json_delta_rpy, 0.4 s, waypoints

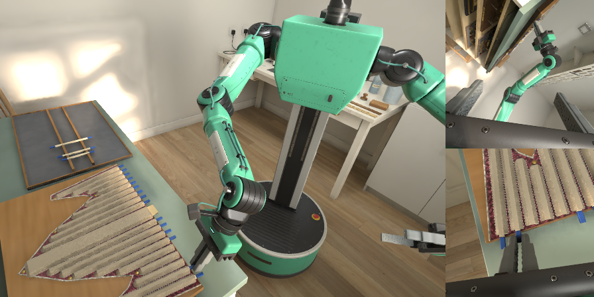R 830 -67 54, 42 -27 -87, -54 -84 0, 7. L 565 337 127, 26 -96 -8, 57 8 82, 110. Base. Camera 1128 102 628, -75 -33 -57, -46 89 8

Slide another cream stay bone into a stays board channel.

{"right": {"position": {"x": 0.0, "y": 0.1, "z": -1.7}, "rotation": {"roll": 0.0, "pitch": 0.1, "yaw": 0.0}, "grip": 0.21}, "left": {"position": {"x": 0.2, "y": -0.1, "z": 0.0}}, "base": {"forward": 0.0, "left": 0.1, "turn_left": 0.0}}
